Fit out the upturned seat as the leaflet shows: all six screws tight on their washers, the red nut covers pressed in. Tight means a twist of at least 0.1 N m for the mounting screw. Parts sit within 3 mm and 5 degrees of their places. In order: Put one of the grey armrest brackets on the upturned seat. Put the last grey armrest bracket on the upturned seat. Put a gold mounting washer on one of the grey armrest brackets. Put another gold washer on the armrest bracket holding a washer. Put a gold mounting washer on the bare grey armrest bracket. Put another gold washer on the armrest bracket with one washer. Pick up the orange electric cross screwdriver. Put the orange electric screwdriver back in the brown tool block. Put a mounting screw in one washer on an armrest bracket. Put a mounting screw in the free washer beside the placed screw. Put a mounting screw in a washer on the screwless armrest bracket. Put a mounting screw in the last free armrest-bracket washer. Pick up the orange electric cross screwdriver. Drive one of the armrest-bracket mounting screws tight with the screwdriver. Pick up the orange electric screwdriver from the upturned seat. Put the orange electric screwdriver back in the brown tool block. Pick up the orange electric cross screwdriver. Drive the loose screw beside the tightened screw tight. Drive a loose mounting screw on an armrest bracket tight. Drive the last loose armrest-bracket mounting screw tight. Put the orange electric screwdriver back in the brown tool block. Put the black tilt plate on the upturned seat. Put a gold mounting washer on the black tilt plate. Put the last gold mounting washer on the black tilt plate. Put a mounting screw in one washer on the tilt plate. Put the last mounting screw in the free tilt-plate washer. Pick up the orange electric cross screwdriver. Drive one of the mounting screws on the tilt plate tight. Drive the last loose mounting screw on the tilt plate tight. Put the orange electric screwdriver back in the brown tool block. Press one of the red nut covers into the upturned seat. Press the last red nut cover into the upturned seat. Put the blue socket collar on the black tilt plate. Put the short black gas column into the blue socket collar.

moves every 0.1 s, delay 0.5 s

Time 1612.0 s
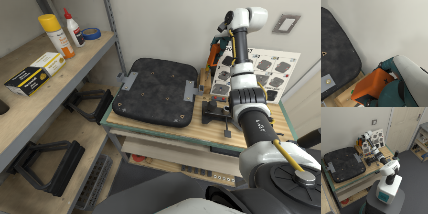C550 R572593416496600502476497597035t514520624i523570625m506571626r490543555l478542551e569581321 E480550

R501498504501510501500
R501498506501513501500
R503499506500515501500
R503499507500515501500
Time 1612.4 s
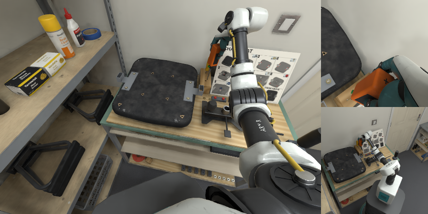C550 R573593416496600502476497597035t514520624i523570625m506571626r490543555l478542551e569581321 E480550

R503501508501515501500
R504502509501515501500t503535489i499482495m500483493
R505505510500513500500
R504509510500510500500
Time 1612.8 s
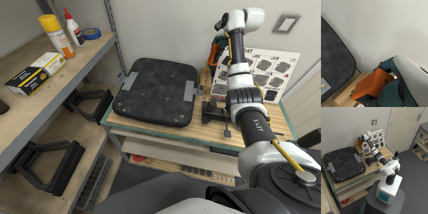C550 R574593418495600503491496600035t514520624i523570625m506571626r490543555l478542551e566582322 E480550

R503510509501506500500
R503510506
R502504502
hold
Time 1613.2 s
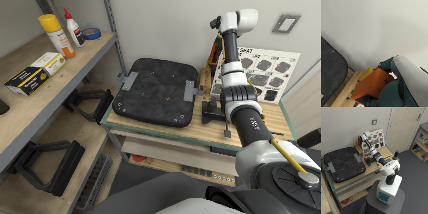C550 R576595422494600505513496599035t514520624i523570625m506571626r490543555l478542551e562581324 E480550

hold
R499497498t505535488i498483495
hold
hold
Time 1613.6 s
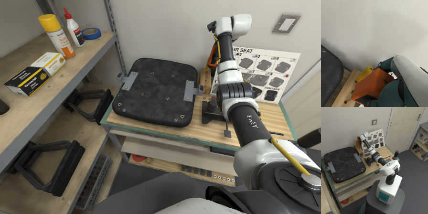C550 R577600426494600505520496598035t514519624i524570625m507571626r490543555l478542551e559579325 E480550

R499497498
R499498498499500500500
R498500498498500500500
R498501498
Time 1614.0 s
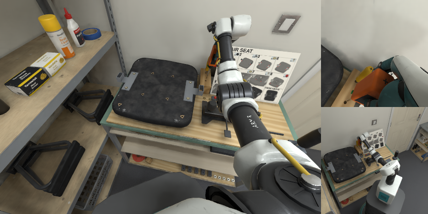C550 R577600427494600506520496598035t514519624i524570625m507571626r490543555l478542551e559579325 E480550

R498502498499500500500
R499502497
R499502497
R499503497
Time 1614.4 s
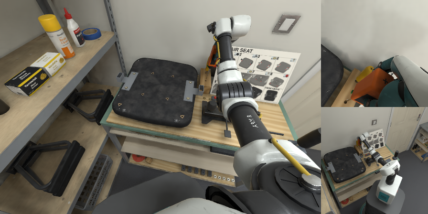C550 R577601427494600505520497598035t515519624i524570625m507570626r490543555l478542551e558579326 E480550

R499502498
R499502498
R499503497
R499503497
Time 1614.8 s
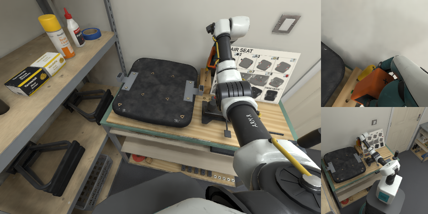C550 R577603426494600503520498598035t515519624i524570625m507570626r490543555l478542551e558578326 E480550

R500503498
R500503498
R499503497
R499503497
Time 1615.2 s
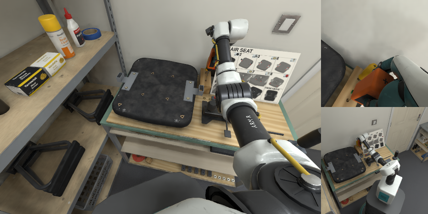C550 R577605426494600503520498598035t515519624i524570625m507570626r490543555l478542551e558579325 E480550

R499502498
R499503498t505535488
R499503497
R499503497
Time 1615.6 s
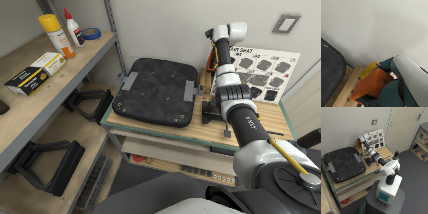C550 R577608426494600503520498598035t515519624i524570625m507570626r490543555l478542551e558581325 E480550

R500502498
R500503498
R499503497
R499503497
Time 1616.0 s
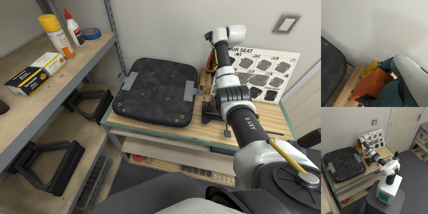C550 R577610426494600503520498598035t515519624i524570625m507570626r490543555l478542551e558582324 E480550

R499502498
R499503498
R499503498
R500504498
